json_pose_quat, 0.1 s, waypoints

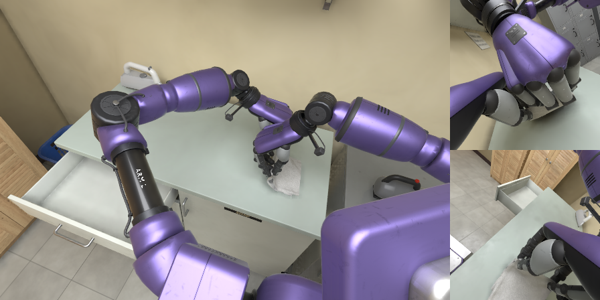R 626 280 999, 0 -22 -98, -10 97 -21, 0, tips 26 71 219, 38 93 221, 7 88 220, -22 88 213, -49 91 191. L 772 290 1000, 2 -24 -97, -10 97 -24, 0, tips 26 -70 219, 37 -93 221, 7 -89 220, -22 -88 213, -48 -92 191. Camera 6 308 1807, 62 18 -77, 34 -94 6
{"right": {"position": [0.626, 0.280, 0.999], "rotation": [0.005, 0.051, -0.993, 0.108], "gripper": 0.000, "thumb": [0.026, 0.071, 0.219], "index": [0.038, 0.093, 0.221], "middle": [0.007, 0.088, 0.220], "ring": [-0.022, 0.088, 0.213], "little": [-0.049, 0.091, 0.191]}, "left": {"position": [0.772, 0.290, 1.000], "rotation": [0.006, -0.049, 0.991, -0.122], "gripper": 0.000, "thumb": [0.026, -0.070, 0.219], "index": [0.037, -0.093, 0.221], "middle": [0.007, -0.089, 0.220], "ring": [-0.022, -0.088, 0.213], "little": [-0.048, -0.092, 0.191]}}

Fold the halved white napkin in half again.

{"right": {"position": [0.633, 0.329, 0.956], "rotation": [-0.003, 0.048, -0.993, 0.104], "thumb": [0.029, 0.100, 0.208], "index": [0.036, 0.076, 0.214], "middle": [0.008, 0.081, 0.216], "ring": [-0.022, 0.089, 0.212], "little": [-0.048, 0.092, 0.191]}, "left": {"position": [0.779, 0.338, 0.957], "rotation": [0.005, -0.050, 0.992, -0.119], "thumb": [0.029, -0.100, 0.208], "index": [0.035, -0.076, 0.214], "middle": [0.008, -0.081, 0.216], "little": [-0.048, -0.093, 0.191]}}
